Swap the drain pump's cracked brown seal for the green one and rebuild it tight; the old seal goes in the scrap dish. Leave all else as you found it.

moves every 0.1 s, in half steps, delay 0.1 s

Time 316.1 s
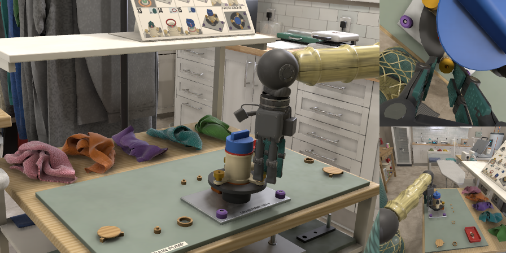C517 R549606515500600500528500596031e666550546

R499500514501402498500e498524510
R497498512501426498500
R498500506500466500500
hold
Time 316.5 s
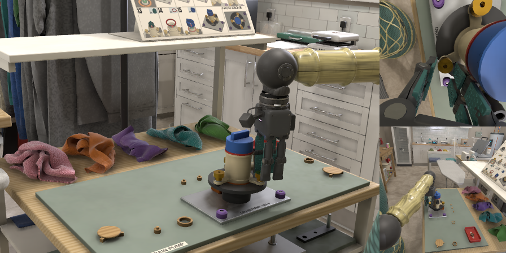C517 R549606518500600500468500595031e666553548

R499500497500500500500
R499500497500500500483
hold
hold
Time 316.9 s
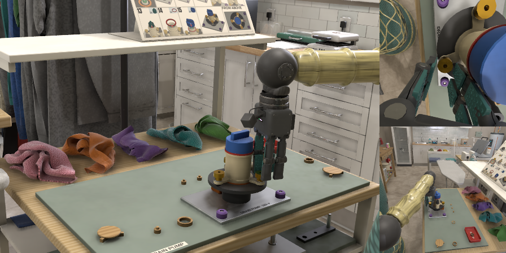C517 R549606517500600500467500595027e666553548

hold
hold
R499498497501514498500
R498500493501536498500
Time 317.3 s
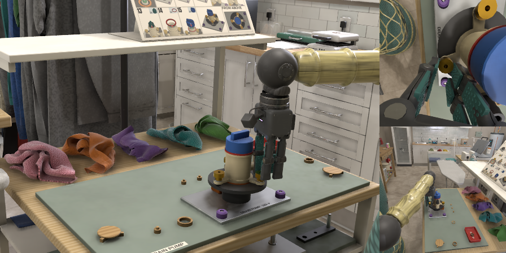C517 R549606517500600500468500595023e666553547

R499500491500550500500
R500500489499554502500e501492496
R499500491500554500500e501494498
R497500490500554500500
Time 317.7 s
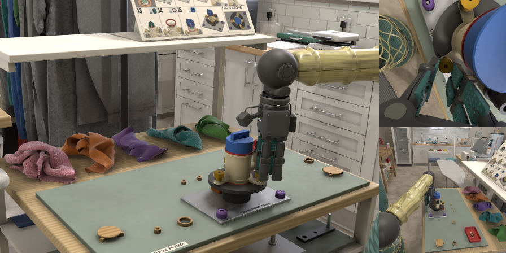C517 R550606516500600500504500600023e666550547

R495500490500554500500
R495500490500552500500
R495500491500552500500e495488496
R493500491500554500500e495486496
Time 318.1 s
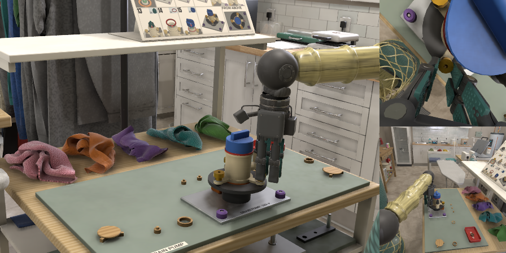C517 R549606514500600500542500591023e665547545

R493500491500554500500e493484495
R492500493500552500500e493484495
R492500493500552500500e492482493
R490500492500554500500e492482493
